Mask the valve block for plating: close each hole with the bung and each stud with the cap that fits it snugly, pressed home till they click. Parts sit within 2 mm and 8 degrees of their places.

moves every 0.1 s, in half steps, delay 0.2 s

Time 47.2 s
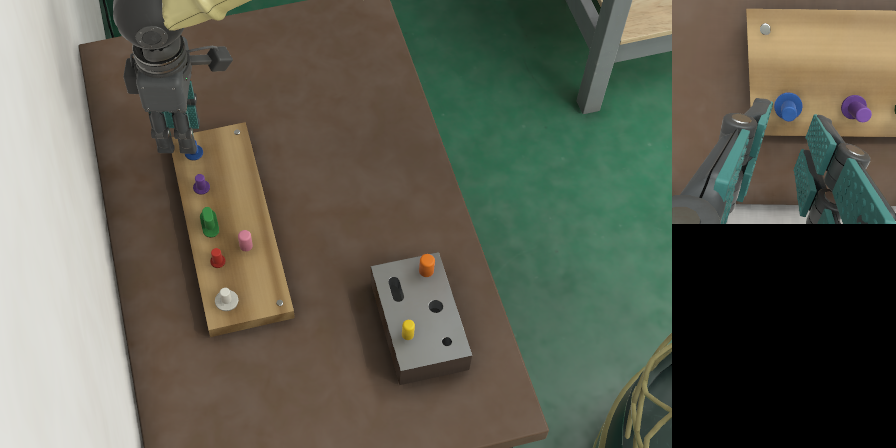C558 R438804481500600500496500400030e549702491

hold
hold
R500502500
R500506500500500500497
R500510500
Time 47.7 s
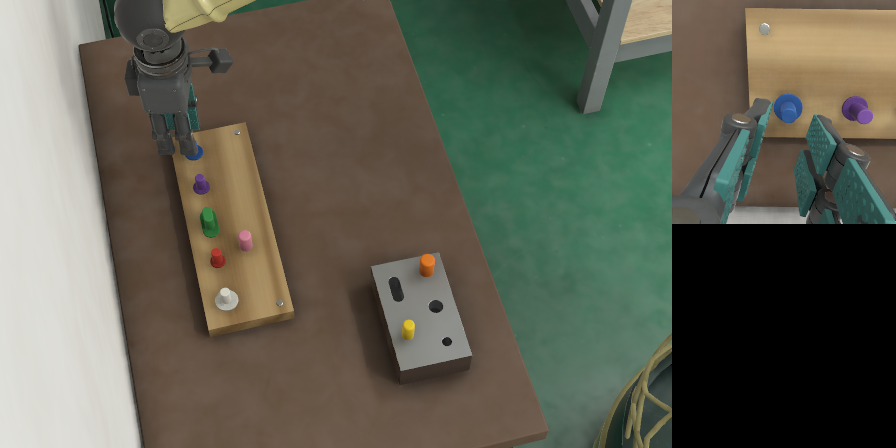C558 R438805481500600500496500400030e549702491

R500514500
R500514500
R500514500500500500497
R500514500
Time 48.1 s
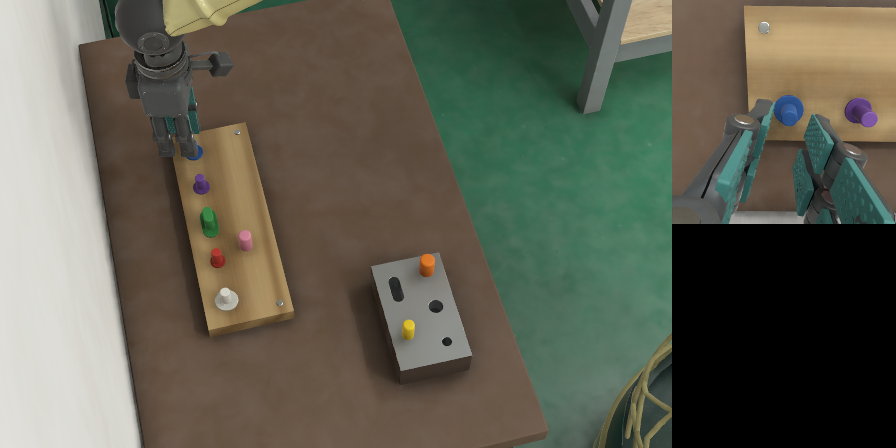C558 R438807481500600500496500400027e548703491

R500514500e495510509
R500512500
R500508500
hold
